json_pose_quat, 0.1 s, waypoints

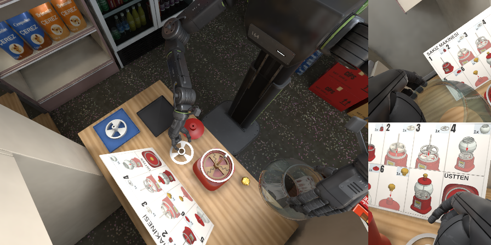R 556 34 961, 3 63 -77, 100 -5 1, 31, tips 13 9 104, 12 70 105, 5 36 59, -8 35 50, -18 34 46. L 452 353 1238, 1 -14 -99, -100 -8 0, 81, tips 13 12 102, 18 -95 101, 4 -94 105, -11 -90 103, -24 -87 87. Base. Camera 682 199 1667, -25 -31 -92, -77 64 -1
{"right": {"position": [0.556, 0.034, 0.961], "rotation": [0.230, -0.681, -0.650, -0.246], "gripper": 0.031, "thumb": [0.013, 0.009, 0.104], "index": [0.012, 0.070, 0.105], "middle": [0.005, 0.036, 0.059], "ring": [-0.008, 0.035, 0.050], "little": [-0.018, 0.034, 0.046]}, "left": {"position": [0.452, 0.353, 1.238], "rotation": [0.048, 0.732, -0.678, 0.049], "gripper": 0.081, "thumb": [0.013, 0.012, 0.102], "index": [0.018, -0.095, 0.101], "middle": [0.004, -0.094, 0.105], "ring": [-0.011, -0.090, 0.103], "little": [-0.024, -0.087, 0.087]}, "base": [0.000, 0.000, 0.000]}

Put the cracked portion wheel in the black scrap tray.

{"right": {"position": [0.534, 0.089, 1.029], "rotation": [0.240, -0.663, -0.668, -0.239], "gripper": 0.032, "thumb": [0.013, 0.008, 0.104], "middle": [0.005, 0.036, 0.062], "ring": [-0.008, 0.033, 0.055], "little": [-0.017, 0.033, 0.049]}, "left": {"position": [0.452, 0.354, 1.238], "thumb": [0.009, -0.002, 0.104], "index": [0.017, -0.084, 0.104], "middle": [0.004, -0.080, 0.106], "ring": [-0.010, -0.082, 0.105]}}
